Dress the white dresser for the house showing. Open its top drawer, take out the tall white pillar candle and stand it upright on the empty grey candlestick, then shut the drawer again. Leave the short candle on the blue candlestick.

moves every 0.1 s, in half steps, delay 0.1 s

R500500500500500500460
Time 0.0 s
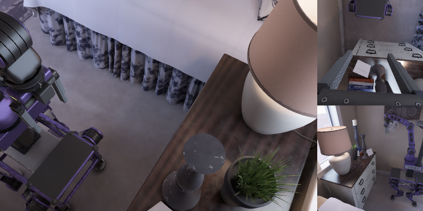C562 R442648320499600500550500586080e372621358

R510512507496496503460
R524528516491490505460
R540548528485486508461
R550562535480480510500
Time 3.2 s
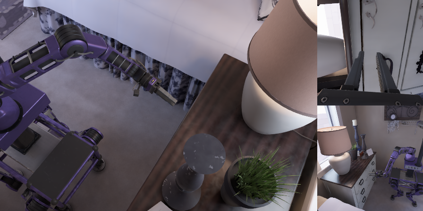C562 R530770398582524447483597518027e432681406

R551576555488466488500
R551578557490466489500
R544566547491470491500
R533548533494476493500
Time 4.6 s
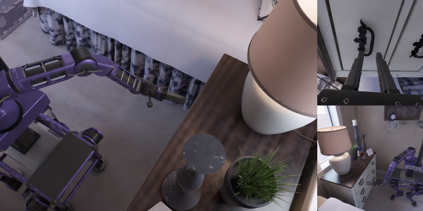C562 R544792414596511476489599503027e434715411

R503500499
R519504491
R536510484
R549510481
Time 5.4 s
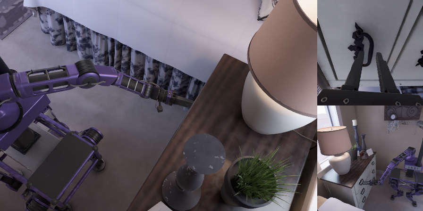C562 R557795409596511476490599503027e436726404

R518502495
R510502498
hold
hold
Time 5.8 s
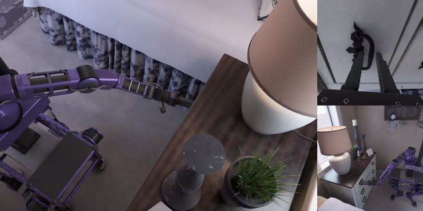C562 R561795409596511476490599503027e436731402

R500500500500500500473
hold
hold
hold
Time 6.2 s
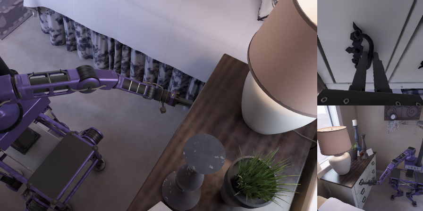C562 R561795409596511476490599503011e436731402

hold
R500500500503500508500
R497500501509500518500
R495500502514500526500
R493500501516500532500
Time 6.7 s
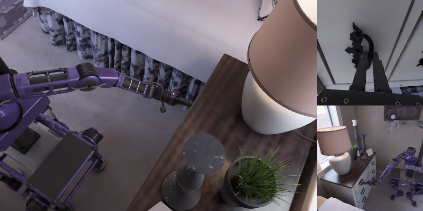C562 R560795409596518476484598507011e437726402

R487498505518500533500
R477498511518500533500
R459498521518500533500
R442502530517500534500
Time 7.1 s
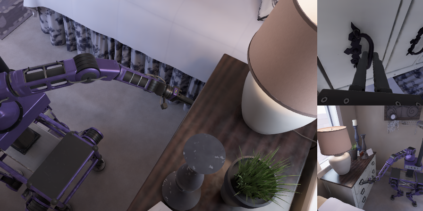C562 R557795411588543481461590521011e440708400

R426506540517498534500e495422487
R414506546516498532500e492426489
R408508550514498526500e488436497
R405510552510500520500
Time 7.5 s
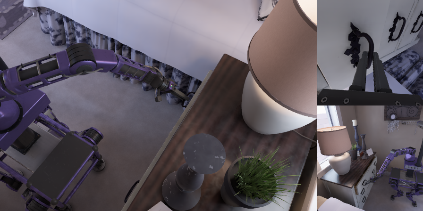C562 R541793420574566489440573532011e438688397

R408510550505500513500
R411512549
R414512548
R413512550
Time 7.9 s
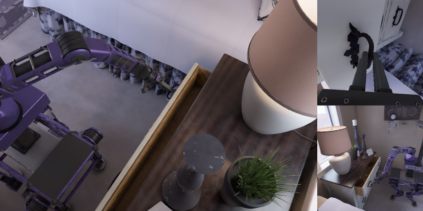C562 R525793429571570491436569535011e434681401

R413510550
R412510551
R412510551
R412510551
